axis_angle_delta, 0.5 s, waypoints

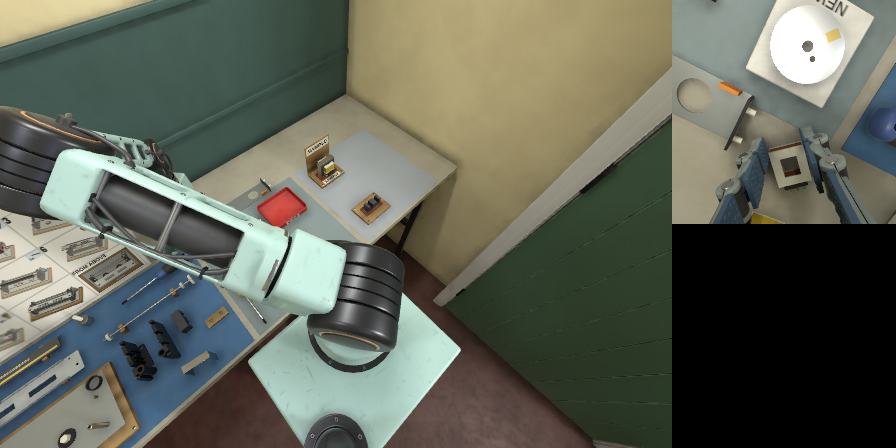R 577 109 23, 0 0 -100, -69 73 0, 37. Base. Camera -29 89 745, 39 -35 -85, -67 -74 0

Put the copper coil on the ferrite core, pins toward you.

position: 0.0 0.0 1.7; rotation: -0.28 -0.33 0.90 0.6; gripper: 2.7
base: 0.0 0.0 0.0
